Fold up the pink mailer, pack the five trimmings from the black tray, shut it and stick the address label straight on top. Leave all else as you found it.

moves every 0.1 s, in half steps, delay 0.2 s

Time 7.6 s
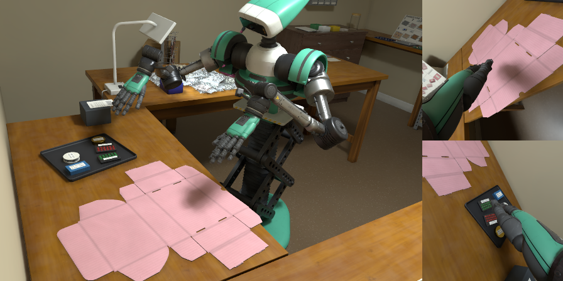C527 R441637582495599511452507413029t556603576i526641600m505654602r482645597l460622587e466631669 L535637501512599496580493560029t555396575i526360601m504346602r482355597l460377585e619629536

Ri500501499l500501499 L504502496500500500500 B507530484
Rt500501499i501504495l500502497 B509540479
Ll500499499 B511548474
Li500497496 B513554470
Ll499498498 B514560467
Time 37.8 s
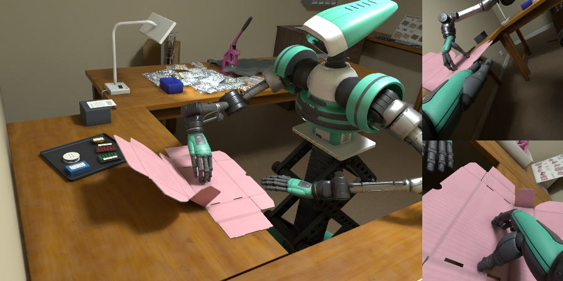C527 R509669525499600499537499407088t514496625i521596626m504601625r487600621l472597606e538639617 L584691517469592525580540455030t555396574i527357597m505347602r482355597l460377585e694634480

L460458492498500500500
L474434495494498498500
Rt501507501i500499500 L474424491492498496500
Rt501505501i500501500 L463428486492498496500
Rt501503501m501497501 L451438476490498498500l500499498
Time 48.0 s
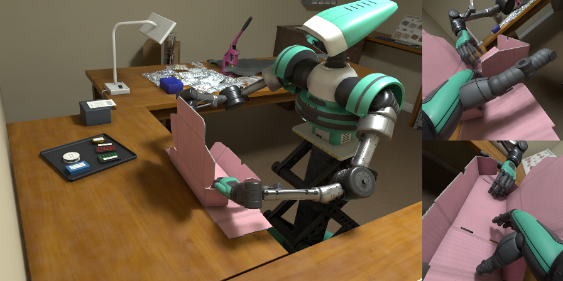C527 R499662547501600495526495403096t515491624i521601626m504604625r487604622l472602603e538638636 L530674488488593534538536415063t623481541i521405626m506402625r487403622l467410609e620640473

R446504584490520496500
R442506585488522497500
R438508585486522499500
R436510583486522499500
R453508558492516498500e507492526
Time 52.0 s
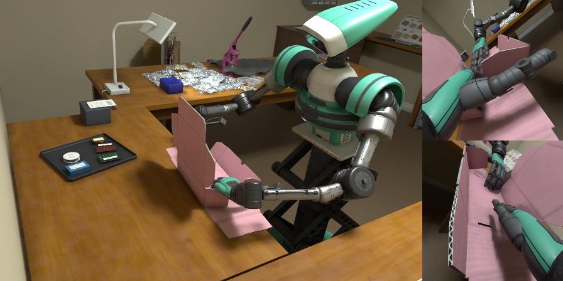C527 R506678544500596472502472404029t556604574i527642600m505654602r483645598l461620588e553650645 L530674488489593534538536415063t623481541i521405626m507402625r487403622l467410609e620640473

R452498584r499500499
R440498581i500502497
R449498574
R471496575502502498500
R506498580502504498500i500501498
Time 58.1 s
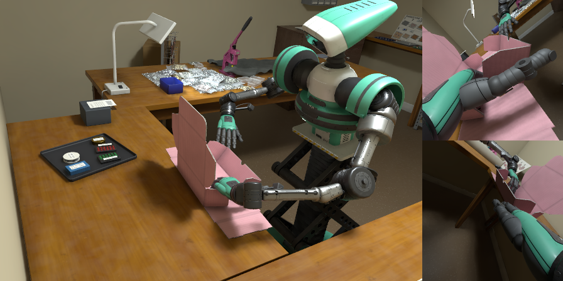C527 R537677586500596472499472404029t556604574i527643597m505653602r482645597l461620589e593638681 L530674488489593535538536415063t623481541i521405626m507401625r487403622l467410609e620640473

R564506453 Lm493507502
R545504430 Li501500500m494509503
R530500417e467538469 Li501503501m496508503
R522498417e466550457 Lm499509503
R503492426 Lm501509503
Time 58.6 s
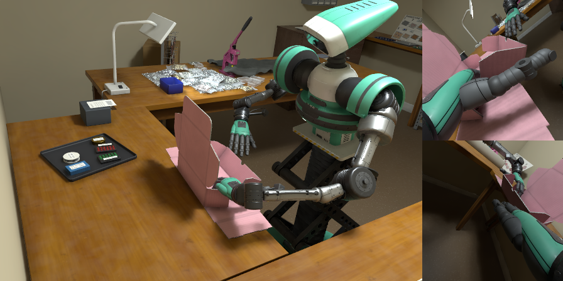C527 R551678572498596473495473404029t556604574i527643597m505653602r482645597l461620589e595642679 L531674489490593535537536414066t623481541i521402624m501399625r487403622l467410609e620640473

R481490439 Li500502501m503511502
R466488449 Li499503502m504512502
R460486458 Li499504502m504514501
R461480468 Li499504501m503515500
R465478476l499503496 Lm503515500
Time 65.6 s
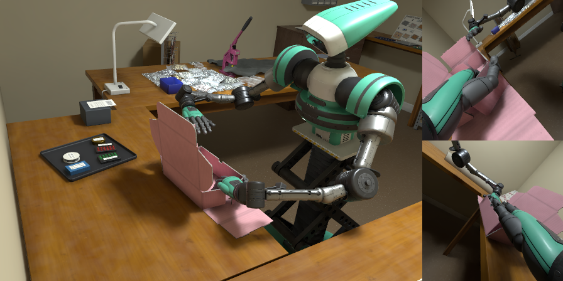C527 R505658567517587454530451418029t556604574i527643597m505653602r484644598l459622586e553645653 L533674490489593535538537415000t571408566i520404626m510402624r487403622l467410609e623642473

Rt514438538i495474521m499471519r501486511l504497504
Rt479415545i496473520m499465519r502477516l506492509
Rt441414530m500469511r502469518l509485513
R498504496t449444513i499486507m500480505r501476513
Rt467471499r501483507l508490507
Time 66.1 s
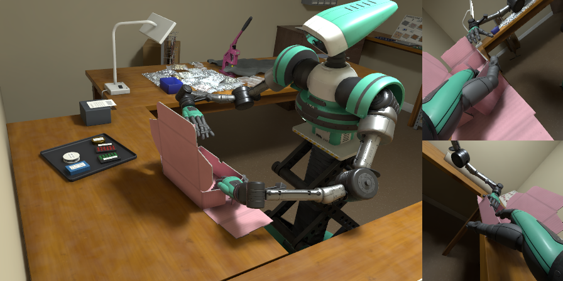C527 R504658567517587454529451418083t550517625i522614621m504616624r487621615l465614595e553645653 L533674490489593535538537415000t570408567i520404626m510402624r487403622l467410609e623642473

Rt487490497r500494502l506494504
Rr500499500l505496502
R496502496500498500500l504497502
R490502498500488500500l503499500
R482502499500476500500l502502499
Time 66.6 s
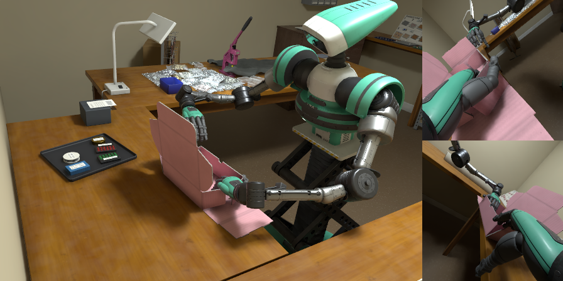C527 R505658567517587454530451418096t515488623i521606624m504606625r487606622l473601604e553645653 L533674490489593535538537415000t570408567i520404626m510402624r487403622l467410609e623642473

R478502499502468500500
R478502499502466500500l499503498
R476502501502466500500l499503499
R476502501500468500500
R476502495500476500500l498503498
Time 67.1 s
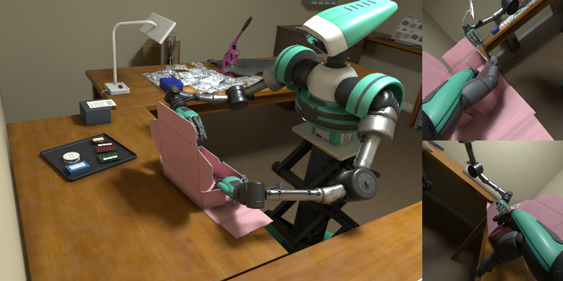C527 R500659568529587460551451429096t515488623i521606624m504606625r487607621l474601604e542640641 L533674490489593535538537415000t570408567i520404626m510402624r487403622l467410609e623642473

R473502489502484500500l498503499
R471500481l498503498
R467500473502502500500l498503499
R465502470502508500500l499500500
R467502469500510500500l500498501
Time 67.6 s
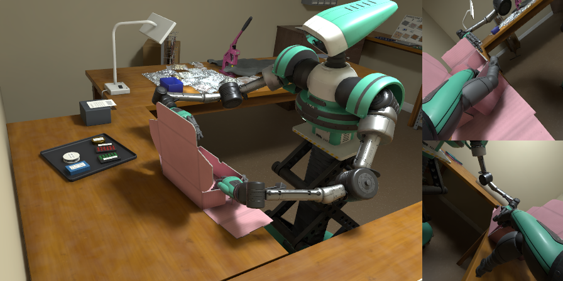C527 R494658566534587464559450436096t515488623i521606624m504606625r490606622l472605601e535634629 L533674490489593535538537415000t569407567i520405626m510402624r487403622l467410609e623642473

R467502469500516498500r496502500l501499501
R469500467500518498500
R477500475500514498500
R487500487500508500500r495503499 Lt491497500i502497499l504497499
Rr494504499 Lt488496501i503496499
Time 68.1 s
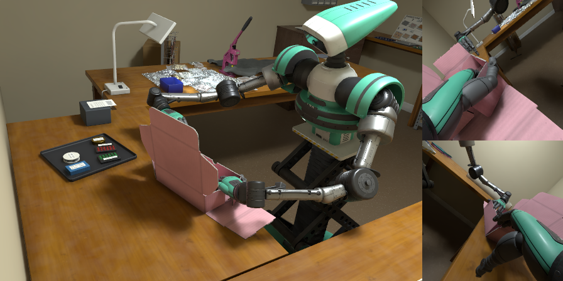C527 R487658560532586460552449432096t515488623i521606624m504606625r490605622l472605602e532630623 L532674490488593535539536415000t565406568i520406626m509404623r487403622l467411609e623642473

Rr494504499 Lt487496501i504495498
Ri500496501m500496500r499497500l498503498 Li503496499
Ri500498500m500484501r500488502l497506496 Li499500500
Ri500490502m500484501r499484502 Li498503501
Ri500488502m500485500r498484502l498505497
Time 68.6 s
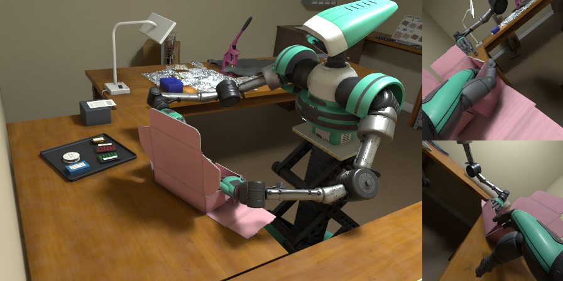C527 R487658559530586460552449431096t515488623i521603625m504601626r488600623l471607601e532630623 L533674490489593535538536415000t561404570i524401624m510404623r487403622l471410609e623642473

Ri500486502m500487499r500490500l498505496
Ri500490501r501496499l498505496
R498504496i500492500r501499498
Ri500494500r500499498l500503498
Rt500499500i500495499l501501499
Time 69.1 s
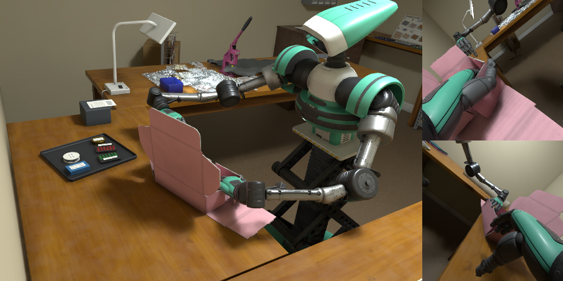C527 R487658559530586459551449431079t515489623i521586627m504581625r487584623l468612597e532630623 L533674490489593535538536415000t560404570i522403625m510404623r487403622l471409609e623642473

Ri500496499l502499500
Ri500496499
Ri500497499
hold
hold
Rl501500500
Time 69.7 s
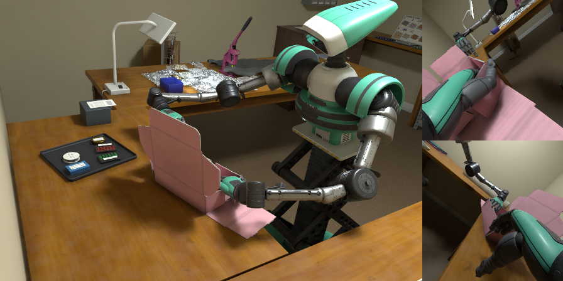C527 R487658559530586459551449430076t515488623i521578625m504580625r487583622l470612597e532631623 L533674490489593535538536415000t560404570i522403625m510404623r487403622l471409609e623642473

hold
R496504496
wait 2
R497496486506502504500
R497490476510502508500
R493490470510502508500
R489494470508502506500
R485496471506504504500
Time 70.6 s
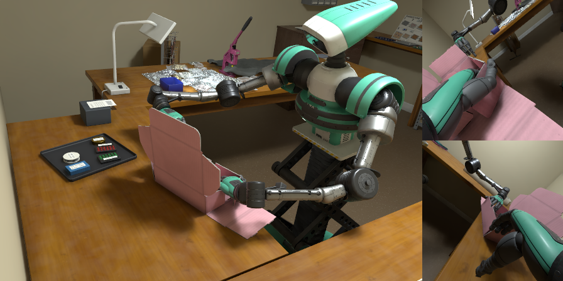C527 R486656556526589464552455427076t515488623i521578625m504580625r487583622l471611597e532630622 L533674490489593535538537415000t560404570i522403625m510404623r487403622l471409609e623642473

R481498469506504502500
R479500467504502502500
R481502471504502502500
R489502480
R494502490
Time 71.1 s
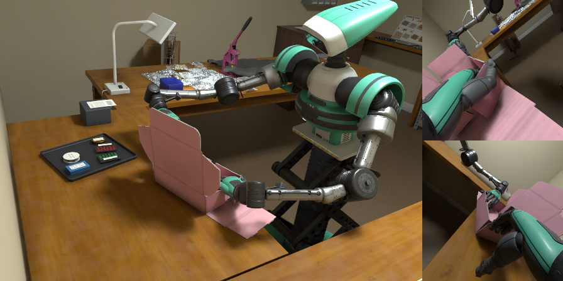C527 R482655549523591467551459424076t515488623i521578625m504580625r487583622l471611597e530624615 L533674490489593535538537415000t560404570i522403625m510404623r487403622l471409609e623642473

hold
hold
R499490484496502498500t500507501i500497500m500497500r500497500l501494505
R503476472490502494500t500513501m500495500r500495500l501487509
R504470466488502493500t500515501m500495500r500495500l501486509
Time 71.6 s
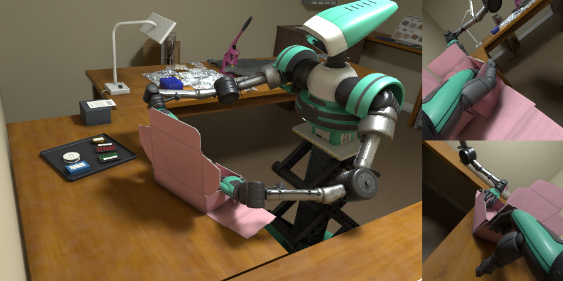C527 R482654547523591466550459424074t515489623i521577625m504580625r487583622l471610598e530624614 L533674490489593535538537415000t560404570i522403625m510404623r487403622l471409609e623642473

R504472466488504493500t500513500r500495500
R513482467488504493500t500513500l501492503
R521494467488502491500t500512500l501492503
R527508467488500491500t500512500r500499500l500491502
R529520467490500494500t500507500i500497500m500498500l500489501
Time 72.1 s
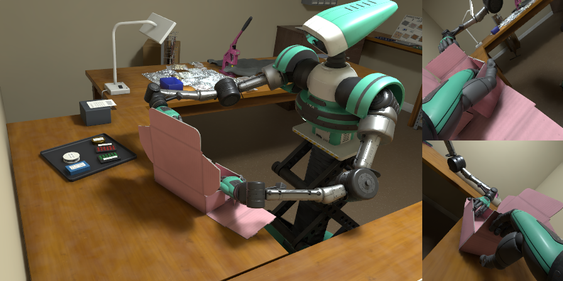C527 R486648538528585455545447428047t515511624i521573625m504574625r487576622l472592608e531626612 L533674490489593535538536415000t560404570i522403625m510404623r487403622l471409609e623642473

R522532465498500498500t501516498i500494499m500495499l500488500
R512540463508498504500t501521495i500493498m500494498
R500538466519492511500t500499500i500508501m500502500
R493530468525486519500t499490502i500512502
R493530468523484525500t498487502i500513502
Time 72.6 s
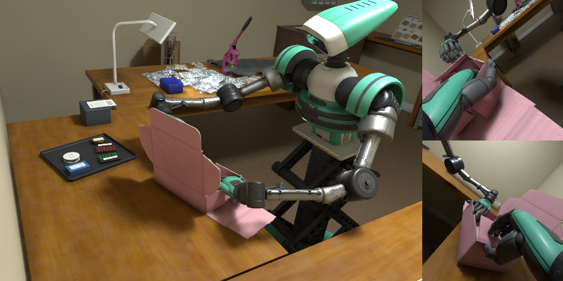C527 R491653531528586456547448429024t516529622i521566623m504570624r487576622l472577609e533629608 L533674490489593535538536415000t560404570i522403625m510404623r487403622l471409609e623642473

R491530474519488531500t499493501i500505501m500502501
R489530478516492535500t500499500i500499500
R489530480514492537500i500497500m500500501
R489530480514492537500i500497500e498504508
R487532481510492536500t500501500m500498501
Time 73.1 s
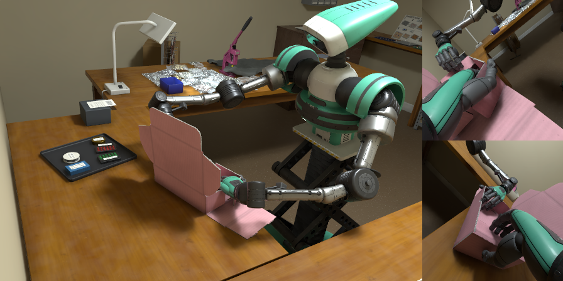C527 R489658525506596472566475429044t515518624i521577625m504576625r487576622l472577609e532624602 L533674490489593535538536415000t560404570i522403625m510404623r487403622l471409609e623642473

R483538483500492536500i500498500
R483540485491492532500t500501500m500499500r500498500l500498500
R488530491493496520500t501506499i500496499m500498499r500494500l500495500
Rt500501500i500498500m500500499r501500500l500501500
Ri500498500r500502500l500502500
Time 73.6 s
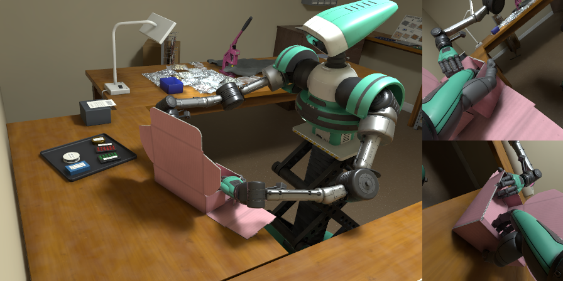C527 R486665521481594471574495433040t515519624i521576625m504574626r487573622l472575609e533628606 L533674490489593535538537415000t560404570i522403625m510404623r487403622l471409609e623642473

Rt500499500
R492506500500500500500i499500500m500497500r500496500l500496500
R488506501494500504500m500495500r500494500l500494500
R486506501488500511500r500494500l500494500
R484504499487502513500t501507499i500495499m500499499r500499500l500499500
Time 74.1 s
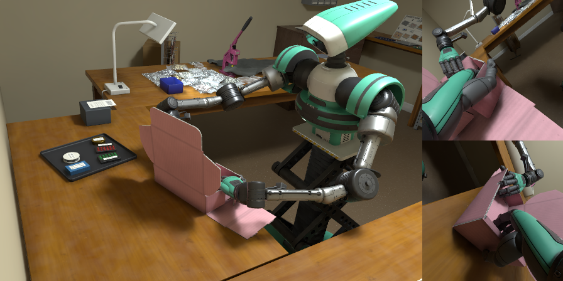C527 R486666522479593469575495434041t515519624i521577625m504573625r487571622l472573609e533629607 L533674490489593535538537415000t560404570i522403625m510404623r487403622l471409609e623642473

R482504499487502513500t502521495i500488498m500495498
R482504501487502513500t503533490i500481496m500492497
R482502501487502513500t503529489i499481495m500491497
R486500499485500513500t501526490i499480495m500489497r500498500l500498500
R490498494485500513500t501522491i499481495m500489497r500495500l500495500
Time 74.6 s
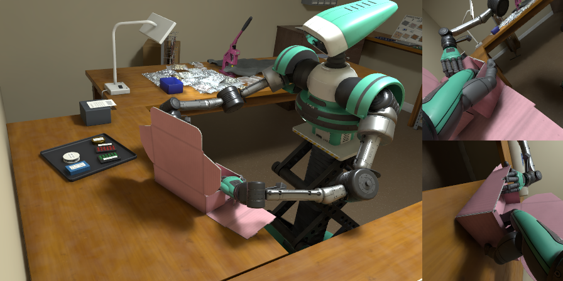C527 R482666522468585459574495433020t517535621i521571624m504569624r487570622l472572609e535634613 L533674490489593535538537415000t560404570i522403625m510404623r487403622l471409609e623642473

R490498496487502513500i499481495m500489497
R490498496486502511500t502522491i499480495m500488497r500495500l501495500
R488498499i499480494
R488498499496502504500t502523490i499480494m501487496r501493498l500497500
R488496497t502524490i499479493m501486495r501493497l500497500
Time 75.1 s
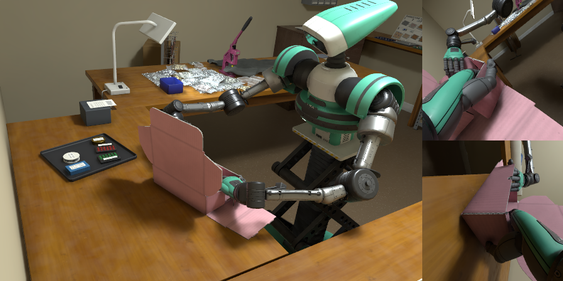C527 R481666521461577450575495434014t516537621i521567625m504566625r487565622l473566609e537638617 L532674490489593535538537415000t559404570i522403625m510404623r487403622l471409609e623642473

R488498499
R488498499
Li499501500
Rt502524489r500496499 Li498502501
R490498500498502500500
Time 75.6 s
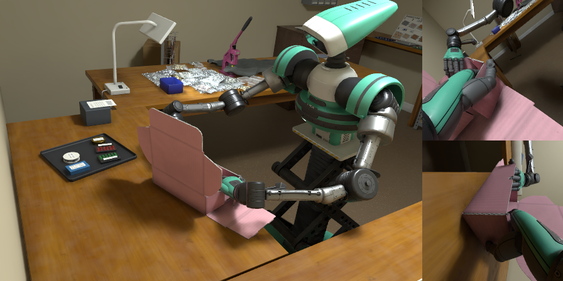C527 R480666521460576449575496434013t516537622i521566625m504565625r488564622l473563609e537638616 L532674490489593535538537415000t558404570i522403625m510404623r487403622l471409609e623642473

Li499501500
hold
R490498500 Li499502499
R490500500498502502500r500494498
hold
R488500503
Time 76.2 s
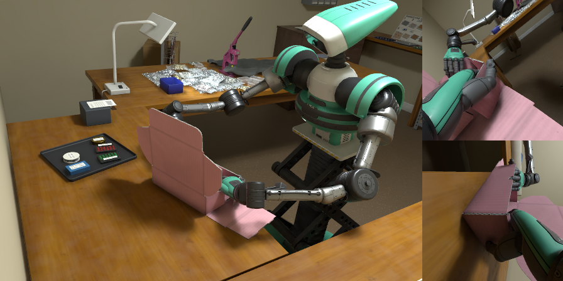C527 R480666521460576449575495434013t516538622i521566625m504565625r487564622l473563609e537638617 L532674490489593535538537415000t558404570i521404625m510404623r487403622l471409609e623642473

hold
R490500500
hold
Rt502523490
hold
hold
hold
R488500503
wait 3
Rt501522490m500486494r501494498
hold
hold
R488504501498502500500t501517493i500484495m501487494r501495498
R488508501t500513495i500486496m501488495
R490512500498502502500t500511496m500489495r500496498
R490518500498502502500t499509497i499487496r500496499
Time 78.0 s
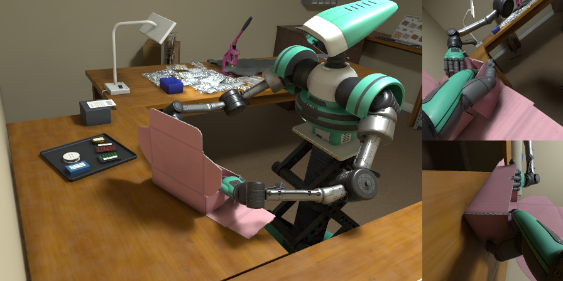C527 R480666521459575448575495434013t516538622i521566625m504565625r488564622l473563609e537638617 L532674490489593535538537415000t558404570i521404625m509404623r487403622l471409609e623642473

R488526503t499508498i499488497m500490496r500497499
R488532503m501491496
R488538503t501508498i500490498
R486544503t503511496i500491498m500495499
R486544503i500492498m500496499
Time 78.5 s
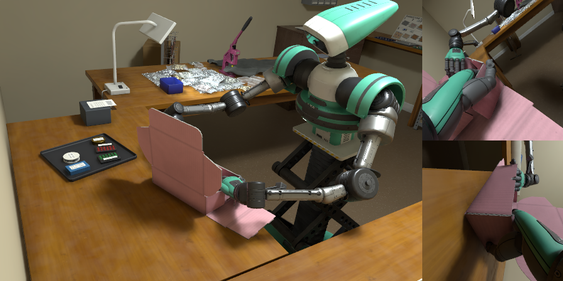C527 R480667521458573446575494434013t514536623i521565625m504564624r487563621l473563609e538639617 L533674490489593535539537415000t557403570i521405625m509403623r487403622l471409609e622642473

Rr500498500
hold
hold
R488544503502500502500
R488546503500502502500
R488548505498502502500t503510497
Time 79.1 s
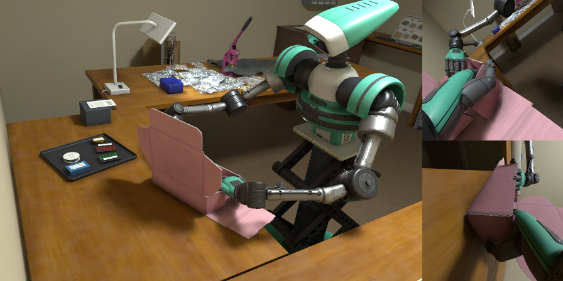C527 R480667521458573447575494434013t514537622i521565625m504565625r487563622l473563609e538639617 L533674490489593535539537415000t556403570i521405625m509403623r487403622l471409609e622642473

R488550505498500504500
Lt493498499i500500501
Lt488497499
Lt486497499
Lt486497498
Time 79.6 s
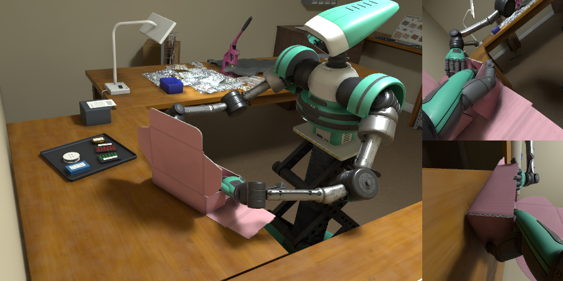C527 R480667521457573446574495433013t514536622i521565625m504565625r487563622l473563609e538640617 L533674490489593535539537415000t555403570i521404625m509403623r487403622l471409609e622642473

hold
R488548505t501505498i500496499m500498499r500499500
R488542503500500502500t501500500i500499500m500499500r500499500
R488536503t500499500i500501500m500501500r500501500l500501500
R488530503500498500500t500498500i500501500m500501500r500502500l500502500
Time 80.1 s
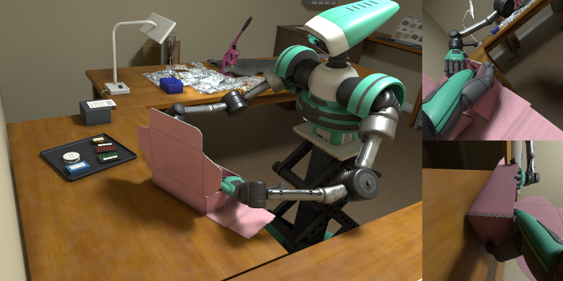C527 R480667521457573447574495433015t513536622i521566625m503565625r487564622l473563609e538640617 L533674490489593535538536415000t550402571i521404625m509403623r487403622l471409609e623642473

R488524503t500498500i500501500m500502500r500502500l500503500
R488518501500500502500t500497500i500501500m500502500r500503500l500504500
R488512501500500500500
R488506501i500500499m500501499
R490502500500500500500
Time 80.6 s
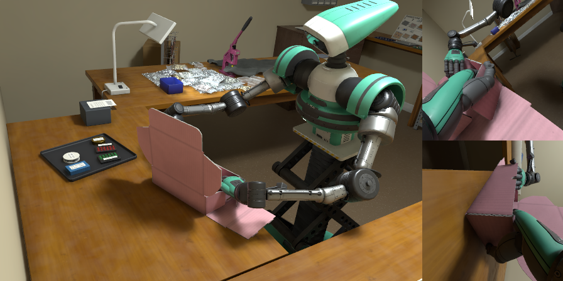C527 R480667521458574448574495433022t513532623i521571625m503569625r487567622l472566609e538639617 L533674490489593535537537415000t550402571i521404625m510403623r487403622l471409609e623642473

R492496500502500498500
R494496498m501499500
R494500498i500497500
hold
Ri500496500
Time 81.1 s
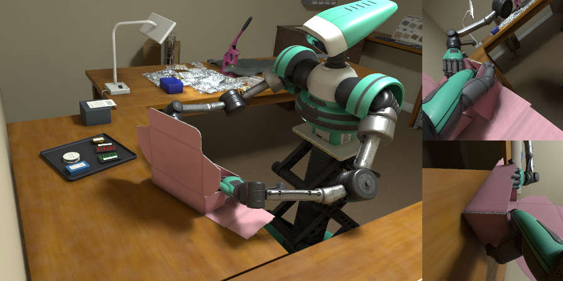C527 R479665521459575448574495433025t513532622i521572625m504571625r487568622l472567609e537638616 L533674490489593535538537415000t550402571i521404625m510403623r487403622l471409609e623642473

Rm500498500
Ri500496499 Lt524508503
Ri500496499m499498500 Lt532516505
Ri500496499 Lt531518506
Lt521514499i497502500
